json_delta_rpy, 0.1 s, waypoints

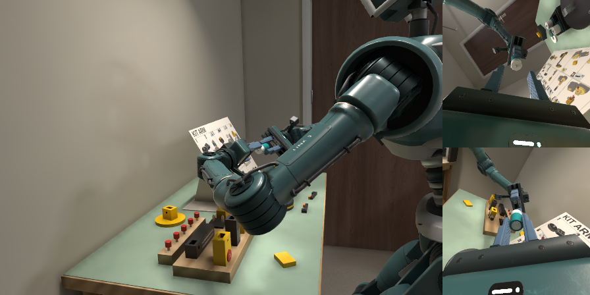R 447 -38 958, 0 100 -1, 70 1 71, 25. L 449 42 959, 1 -100 -1, 71 1 -71, 50. Base. Camera -75 899 1164, 59 -79 -18, -81 -59 -5

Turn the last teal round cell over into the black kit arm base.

{"right": {"position": {"x": -1.7, "y": -20.1, "z": -4.0}, "rotation": {"roll": -4.7, "pitch": -0.5, "yaw": 1.0}, "grip": 0.00}, "left": {"position": {"x": -3.9, "y": 20.5, "z": -2.2}, "rotation": {"roll": 3.8, "pitch": 0.9, "yaw": 2.0}}, "base": {"forward": 0.0, "left": -0.3, "turn_left": 0.0}}
